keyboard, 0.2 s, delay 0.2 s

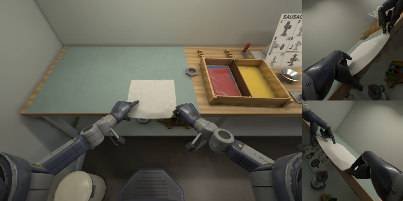R 120 556 313, -32 81 49, -44 -59 68, 0, tips 14 40 126, 17 52 126, 6 45 63, -10 43 56, -22 42 51. L -95 579 341, 32 81 49, -44 59 -68, 65, tips 15 8 124, 15 -100 125, 6 -44 74, -10 -40 66, -21 -39 59. Base. Head 0 55. Camera 1433, 0 82 57, 100 0 0

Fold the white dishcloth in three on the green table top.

L> a2 r7 s2 x12 thumb 0 -8 1 index 1 8 1 middle 0 0 -2 ring 0 0 -1 little 1 0 -1
